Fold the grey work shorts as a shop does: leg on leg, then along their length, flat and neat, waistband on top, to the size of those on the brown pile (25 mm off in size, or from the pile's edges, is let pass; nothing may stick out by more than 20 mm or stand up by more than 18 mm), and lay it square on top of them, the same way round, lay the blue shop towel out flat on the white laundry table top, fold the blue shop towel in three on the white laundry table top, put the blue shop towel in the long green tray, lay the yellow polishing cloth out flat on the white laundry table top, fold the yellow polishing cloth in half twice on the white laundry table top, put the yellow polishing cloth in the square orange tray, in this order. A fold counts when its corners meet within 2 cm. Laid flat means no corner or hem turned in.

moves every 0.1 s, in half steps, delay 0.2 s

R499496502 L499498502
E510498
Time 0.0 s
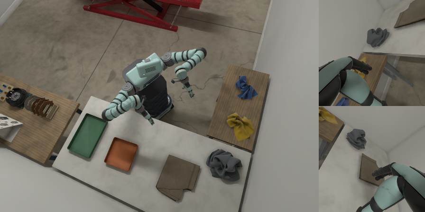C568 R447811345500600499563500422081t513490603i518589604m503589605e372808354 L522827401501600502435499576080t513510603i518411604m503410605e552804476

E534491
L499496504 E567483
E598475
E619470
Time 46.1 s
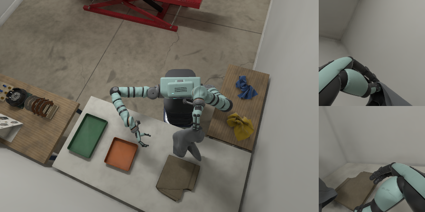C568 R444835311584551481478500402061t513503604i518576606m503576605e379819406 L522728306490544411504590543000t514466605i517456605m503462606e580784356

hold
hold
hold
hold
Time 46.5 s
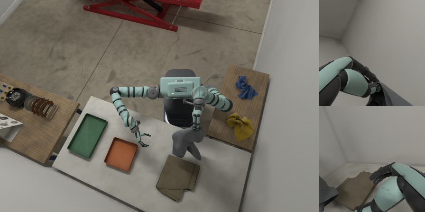C568 R444835311584551481478500402061t513503604i518576606m503576605e379819406 L521728306490544411504590543000t514466605i517456605m503462606e580784356

hold
hold
hold
hold
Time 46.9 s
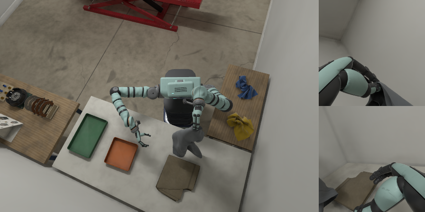C568 R444835311584551481478500402061t513503604i518576606m503576605e379819406 L522728306490544411504590543000t514466605i517456605m503462606e580784356

hold
hold
hold
hold
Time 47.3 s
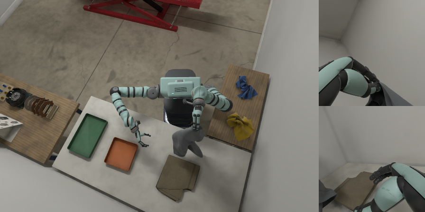C568 R444835311584551481478500402061t513503604i518576606m503576605e379819406 L522728306490544411504590543000t514466605i517456605m503462606e580784356

hold
hold
hold
hold
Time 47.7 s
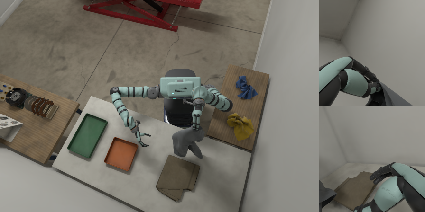C568 R444835311584551481478500402061t513503604i518576606m503576605e379819406 L522728306490544411504590543000t514466605i517456605m503462606e580784356

hold
hold
hold
hold
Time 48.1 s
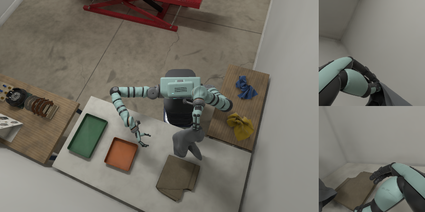C568 R444835311584551481478500402061t513503604i518576606m503576605e379819406 L522728306490544411504590543000t514466605i517456605m503462606e580784356

hold
hold
hold
hold
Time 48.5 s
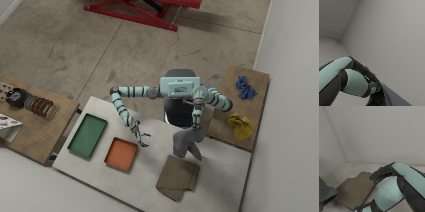C568 R444835311584551481478500402061t513503604i518576606m503576605e379819406 L522728306490544411504590543000t514466605i517456605m503462606e580784356

hold
hold
hold
hold
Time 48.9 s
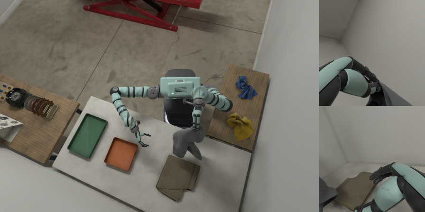C568 R444835311584551481478500402061t513503604i518576606m503576605e379819406 L522728306490544411504590543000t514466605i517456605m503462606e580784356

hold
hold
hold
hold
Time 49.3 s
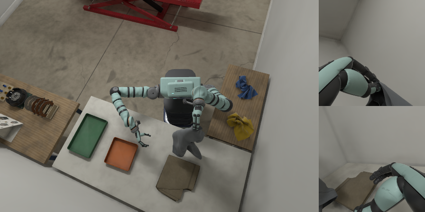C568 R444835311584551481478500402061t513503604i518576606m503576605e379819406 L522728306490544411504590543000t514466605i517456605m503462606e580784356

hold
hold
hold
hold
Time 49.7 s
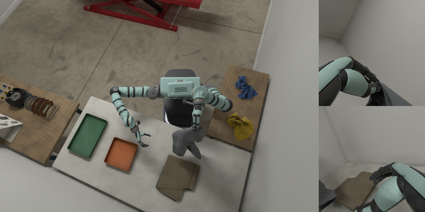C568 R444835311584551481478500402061t513503604i518576606m503576605e379819406 L522728306490544411504590543000t514466605i517456605m503462606e580784356

hold
hold
hold
hold
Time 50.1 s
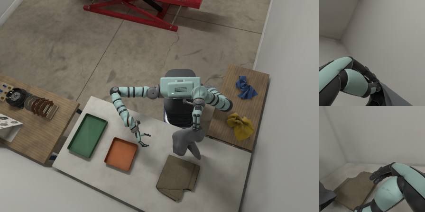C568 R444835311584551481478500402061t513503604i518576606m503576605e379819406 L522728306490544411504590543000t514466605i517456605m503462606e580784356

hold
hold
hold
hold
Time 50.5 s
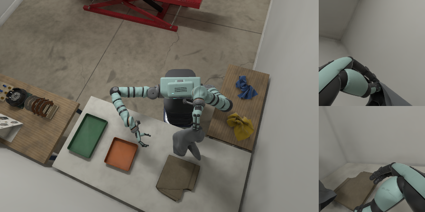C568 R444835311584551481478500402061t513503604i518576606m503576605e379819406 L522728306490544411504590543000t514466605i517456605m503462606e580784356

hold
hold
hold
hold
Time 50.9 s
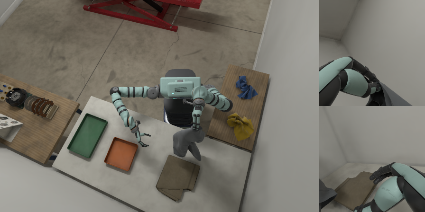C568 R444835311584551481478500402061t513503604i518576606m503576605e379819406 L522728306490544411504590543000t514466605i517456605m503462606e580784356

hold
hold
hold
hold
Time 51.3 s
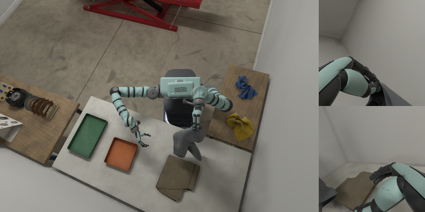C568 R444835311584551481478500402061t513503604i518576606m503576605e379819406 L522728306490544411504590543000t514466605i517456605m503462606e580784356

hold
hold
hold
hold
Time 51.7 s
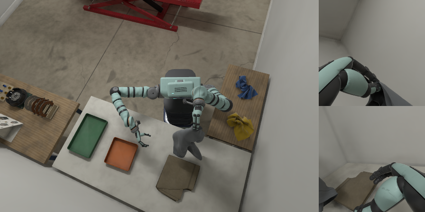C568 R444835311584551481478500402061t513503604i518576606m503576605e379819406 L522728306490544411504590543000t514466605i517456605m503462606e580784356

hold
hold
hold
hold
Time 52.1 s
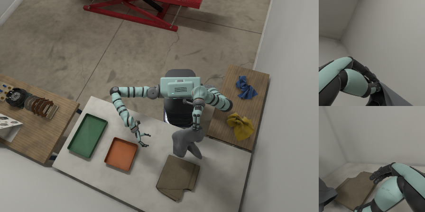C568 R444835311584551481478500402061t513503604i518576606m503576605e379819406 L522728306490544411504590543000t514466605i517456605m503462606e580784356

hold
hold
hold
hold
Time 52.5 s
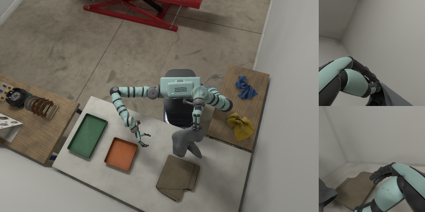C568 R444835311584551481478500402061t513503604i518576606m503576605e379819406 L522728306490544411504590543000t514466605i517456605m503462606e580784356

hold
hold
hold
hold
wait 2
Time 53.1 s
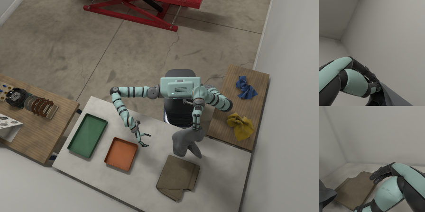C568 R444835311584551481478500402061t513503604i518576606m503576605e379819406 L522728306490544411504590543000t514466605i517456605m503462606e580784356

hold
hold
hold
hold
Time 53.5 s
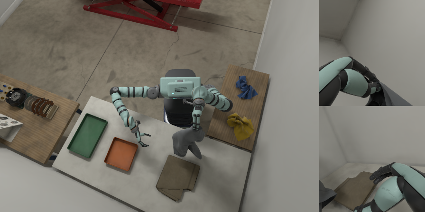C568 R444835311584551481478500402061t513503604i518576606m503576605e379819406 L522728306490544411504590543000t514466605i517456605m503462606e580784356

hold
hold
hold
hold
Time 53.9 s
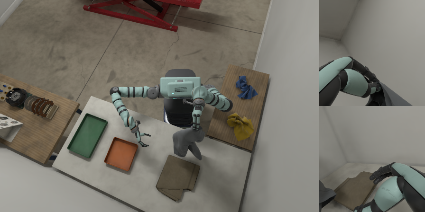C568 R444835311584551481478500402061t513503604i518576606m503576605e379819406 L522728306490544411504590543000t514466605i517456605m503462606e580784356

hold
hold
hold
hold
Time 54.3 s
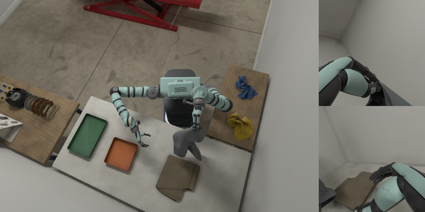C568 R444835311584551481478500402061t513503604i518576606m503576605e379819406 L522728306490544411504590543000t514466605i517456605m503462606e580784356

hold
hold
hold
hold
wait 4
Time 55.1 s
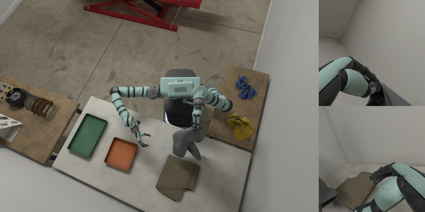C568 R444835311584551481478500402061t513503604i518576606m503576605e379819406 L522728306490544411504590543000t514466605i517456605m503462606e580784356

hold
hold
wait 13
R506502496500494498500
R512508488500488494500
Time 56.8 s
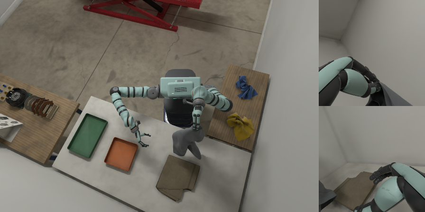C568 R444835311584551481478500402061t513503604i518576606m503576605e379819406 L522728306490544411504590543000t514466605i517456605m503462606e580784356

R514514478500484492500
R516520474500480490500
R518520474500478490500
R516518474500476488500
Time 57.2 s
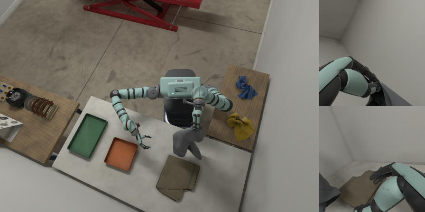C568 R446838307588547490488501401061t513503604i518576606m503576605e379822401 L522728306490544411504590543000t514466605i517456605m503462606e580784356

R516518472498476488500
R518520468498478490500
R520520468500478490500e519576432
R518520472500478490500e527606432
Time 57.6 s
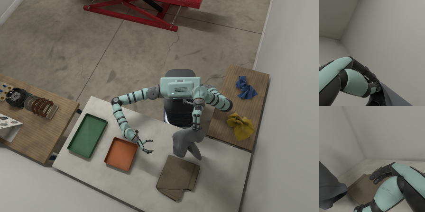C568 R449843300592539507507501400061t513503604i518576606m503576605e380831389 L521728306490544411504590543000t514466605i517456605m503462606e580784356

R514518478500482492500e531604444
R508512486500490494500e529580460
R506504496
hold
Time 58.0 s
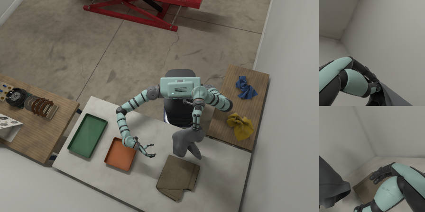C568 R452848294592533521522501402061t513503604i518576606m503576605e385850376 L521728305490544411504590543000t514466605i517456605m503462606e580784356

hold
hold
hold
hold
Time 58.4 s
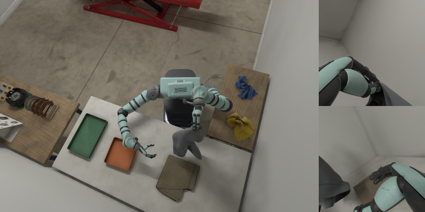C568 R452848294592532521522500403061t513503604i518576606m503576605e386855374 L522728306490544410504590543000t514466605i517456605m503462606e580784356

hold
R502496502
hold
hold
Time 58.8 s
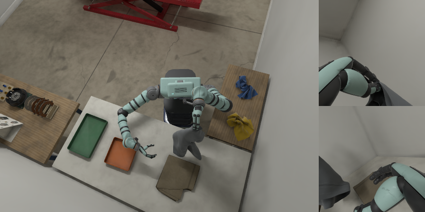C568 R452849293592532521522501403061t513503604i518576606m503576605e386855374 L521728306490544411504590543000t514466605i517456605m503462606e580784356

hold
hold
hold
R502496504
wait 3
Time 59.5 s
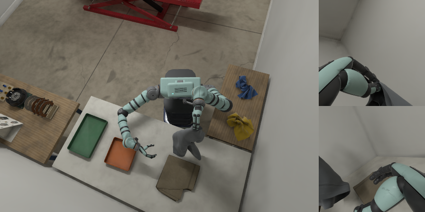C568 R452849293592532521522501403061t513503604i518576606m503576605e386855374 L522728306490544411504590543000t514466605i517456605m503462606e580784356

hold
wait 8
R508492514500504500500t500497500i500503500m500503500
R516486526500512500500t500491500i500508500m500509500
R524482536500518502500t500487499i500509500m500513500
